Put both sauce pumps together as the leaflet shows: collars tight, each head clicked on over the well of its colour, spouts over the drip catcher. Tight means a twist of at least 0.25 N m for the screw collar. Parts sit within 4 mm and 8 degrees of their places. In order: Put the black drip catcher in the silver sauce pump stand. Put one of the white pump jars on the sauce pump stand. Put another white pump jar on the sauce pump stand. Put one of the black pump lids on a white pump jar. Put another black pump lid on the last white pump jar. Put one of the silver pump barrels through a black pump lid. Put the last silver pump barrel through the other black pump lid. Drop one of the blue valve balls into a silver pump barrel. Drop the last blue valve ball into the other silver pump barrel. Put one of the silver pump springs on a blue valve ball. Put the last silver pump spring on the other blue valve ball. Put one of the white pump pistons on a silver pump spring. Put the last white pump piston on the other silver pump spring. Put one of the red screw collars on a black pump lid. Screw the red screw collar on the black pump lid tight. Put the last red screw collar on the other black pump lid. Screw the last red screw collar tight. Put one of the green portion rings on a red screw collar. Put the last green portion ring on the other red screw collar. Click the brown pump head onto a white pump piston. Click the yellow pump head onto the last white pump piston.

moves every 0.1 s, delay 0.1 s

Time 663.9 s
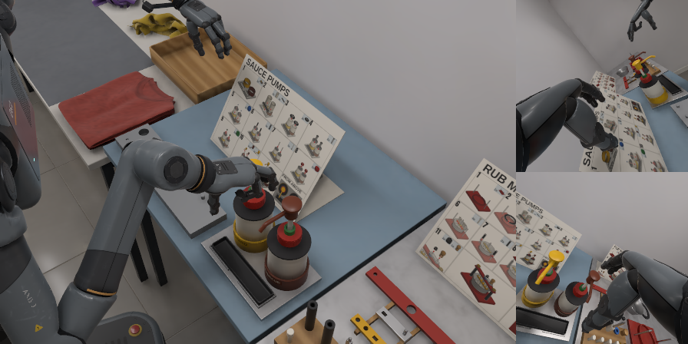C547 R496682405517598511588480543096t517487622i529606624m506607625r487540567e413698348 L474685535526594477428535560076t517499624i528407625m506407625r487460567e365620543

R499502484500497498500e462508597 L496498499
R499503490e478498567 L497499499
R499502496e491496532 L497499499
L499499499
hold
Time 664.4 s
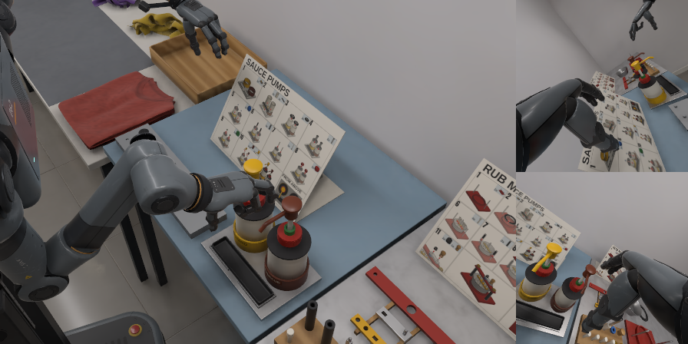C547 R496683399519597512586477546096t517487622i529606624m506607625r487540567e402699377 L472684535526594477428535560079t517501624i528406625m506405625r487460567e363618542

hold
hold
hold
hold
R500500501 L499500500
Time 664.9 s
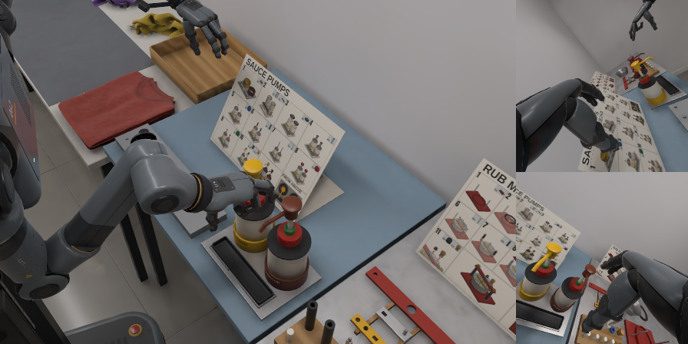C547 R496683399519597512586478546096t517487622i529606624m506607625r487540567e402699377 L472684535526594477428535560079t517501624i528406625m506405625r487460567e364618542

R500500501 L499500500
hold
hold
hold
hold
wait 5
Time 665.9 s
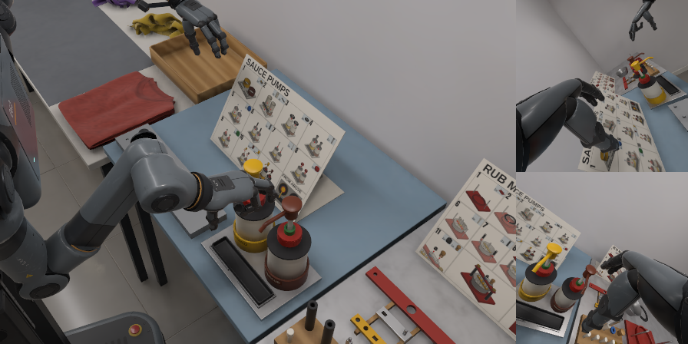C547 R496683399519597512586478546096t517487622i529606624m506607625r487540567e402699377 L472684535526594477428535560079t517501624i528406625m506405625r487460567e363618542

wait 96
R507490493e518502487
R515481486e536502474
R519477482e543499468
R520477482e541496467
R519477483e538492466
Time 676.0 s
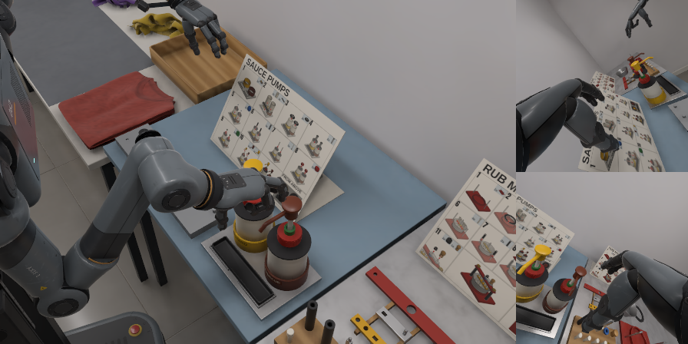C547 R503674393519597512586478546096t517487622i529606624m506607625r487540567e419699364 L472684535526594477428535560079t517501624i528406625m506405625r487460567e363618542

R516479485e532490468
R509486491
hold
hold
hold
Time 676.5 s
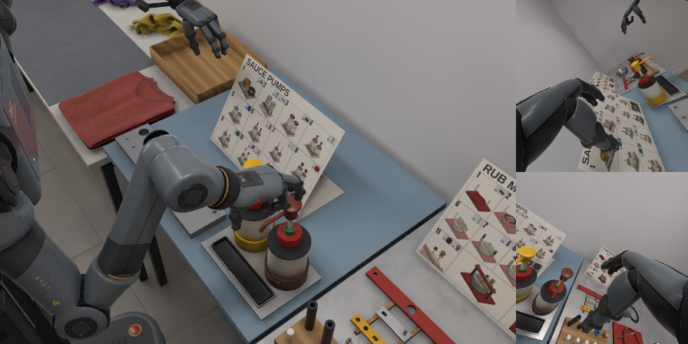C547 R508668389519597512586478546096t517487622i529606624m506607625r487540567e428696356 L472684535526594477428535560079t517501624i528406625m506405625r487460567e363618542

hold
hold
R501501499
R501501499
R500500499
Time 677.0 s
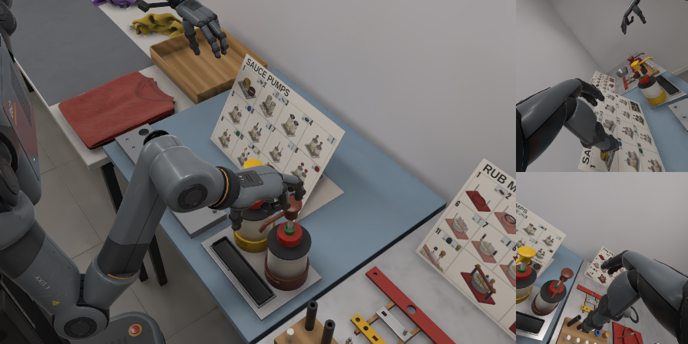C547 R508668388519597512586478546096t517487622i529606624m506607625r487540567e427696356 L472684535526594477428535560079t517501624i528406625m506405625r487460567e363618542

hold
hold
hold
hold
hold
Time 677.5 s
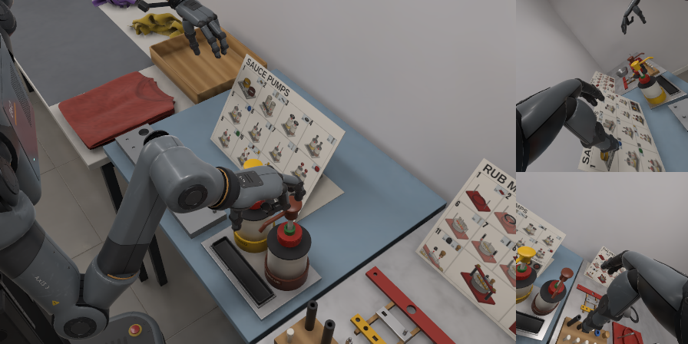C547 R508668388519597512586478546096t517487622i529606624m506607625r487540567e427696356 L472684535526594477428535560079t517501624i528406625m506405625r487460567e363618542

hold
hold
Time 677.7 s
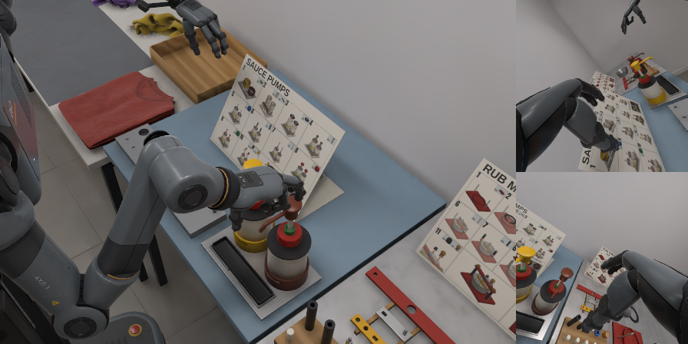C547 R508668388519597512586478546096t517487622i529606624m506607625r487540567e427696356 L472684535526594477428535560079t517501624i528406625m506405625r487460567e363618542

hold
hold
hold
hold
hold
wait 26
done
